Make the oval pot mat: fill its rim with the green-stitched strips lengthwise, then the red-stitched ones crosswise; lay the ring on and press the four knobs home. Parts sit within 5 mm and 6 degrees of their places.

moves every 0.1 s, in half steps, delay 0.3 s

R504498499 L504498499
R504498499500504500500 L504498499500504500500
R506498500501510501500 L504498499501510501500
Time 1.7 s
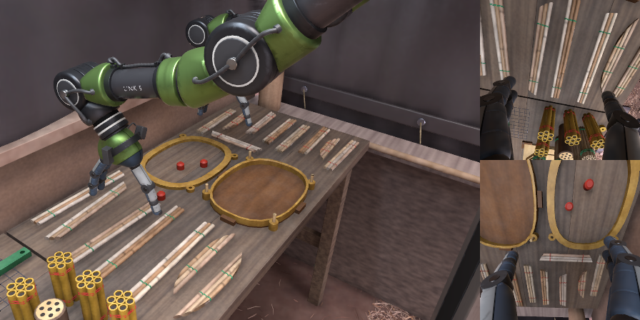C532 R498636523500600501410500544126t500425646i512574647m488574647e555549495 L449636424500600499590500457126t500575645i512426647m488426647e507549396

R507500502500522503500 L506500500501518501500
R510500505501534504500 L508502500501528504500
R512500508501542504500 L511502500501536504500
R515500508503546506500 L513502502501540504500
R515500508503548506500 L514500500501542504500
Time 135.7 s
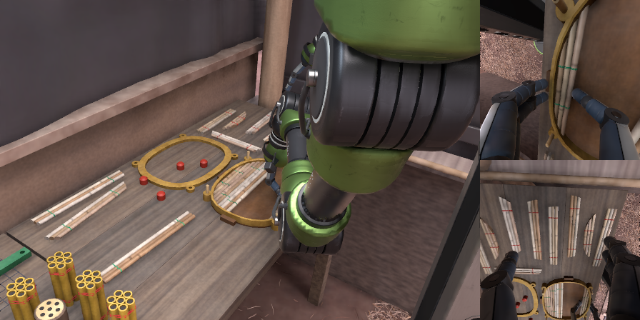C532 R564631562500600499590500456126t500425646i512574647m488574647e581620481 L543664469533592480421538547036t500528646i512474647m488475647e535617387

L424446489513498523500
L401454485513498523500
L387470482511498517500
L380488480507498513500
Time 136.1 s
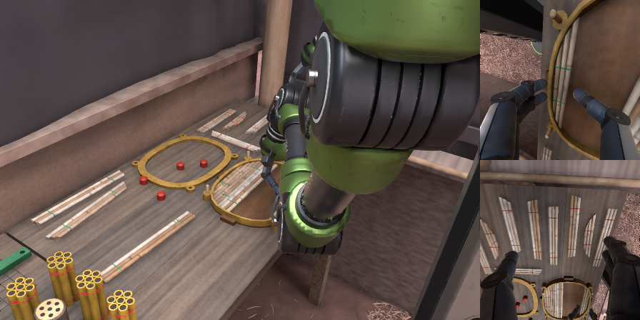C532 R564631562500600499590500456126t500425646i512574647m488574647e581620481 L537658469528595484419532549039t500529646i512472647m488473647e534618385

L376496482505498509500
L376502482504498510500
L376502482
L377500483504500507500
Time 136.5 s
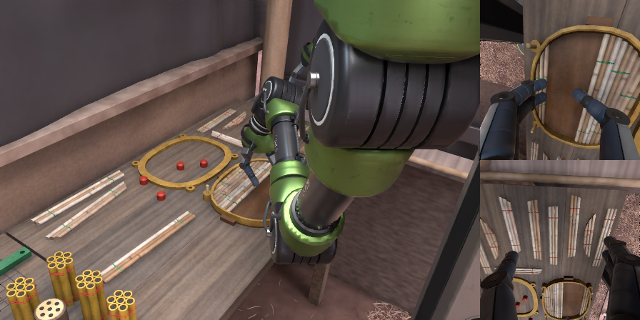C532 R564631562500600499590500456126t500425646i512574647m488574647e581620481 L520654467519598490416521549038t500528646i512472647m488473647e529620382

L375500483504500507500
L376500482505498509500
L376502482505498509500
L378502480505498509500
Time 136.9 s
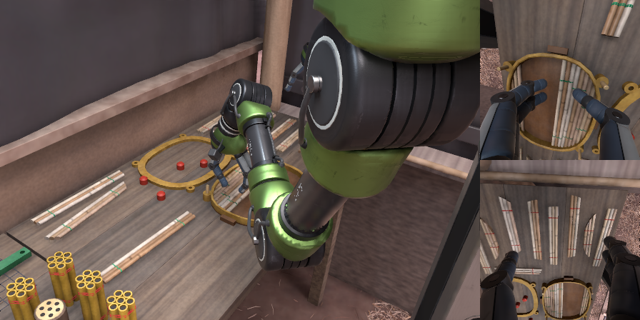C532 R564631562500600499590500456126t500425646i512574647m488574647e581620481 L501654465515598491415518549038t500528646i512472647m488473647e523620380

L378502480504498507500
L377504483504498507500
L377502486504498507500
L377502486505498509500
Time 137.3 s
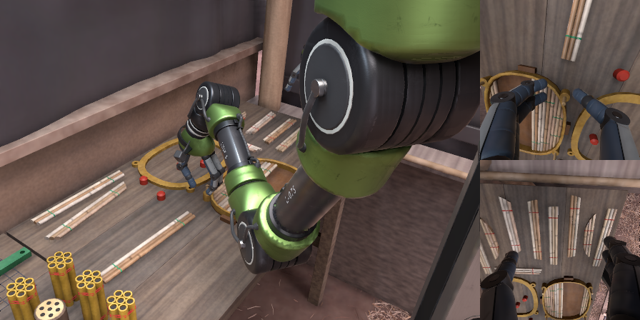C532 R564631562500600499590500456126t500425646i512574647m488574647e581620481 L481655463512599494413513548038t500528646i512472647m488473647e517620379

L377500486505498509500
L377502483505498509500
L377502483504498507500
L375502483504498507500
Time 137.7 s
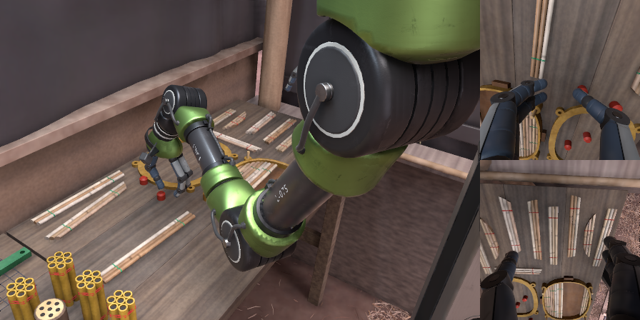C532 R564631562500600499590500456126t500425646i512574647m488574647e581620481 L462655461508600496413509548038t500528646i512472647m488473647e510618380

L373500484504498507500
L373502481505498509500
L378504480
L396520482504500507500
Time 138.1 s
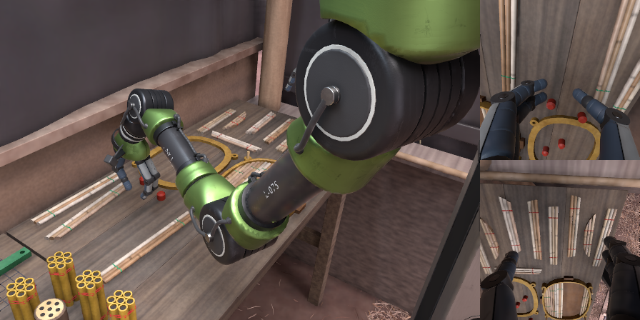C532 R564631562500600499590500456126t500425646i512574647m488574647e581620481 L442656459505600498412505547038t500528646i512472647m488473647e502614382

L421538486503500506500
L452548490
L476542495
L492528497
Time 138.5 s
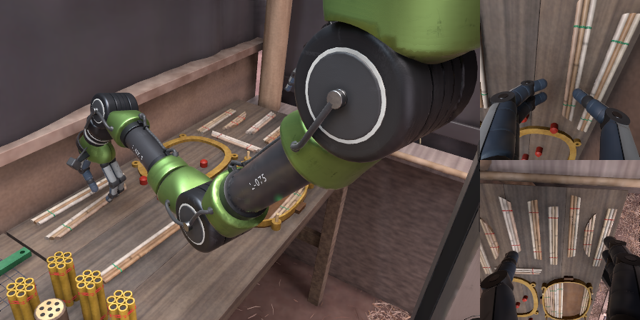C532 R564631562500600499590500456126t500425646i512574647m488574647e581620481 L424658456502600500412502547038t500528646i512472647m488473647e494609383

hold
hold
hold
hold
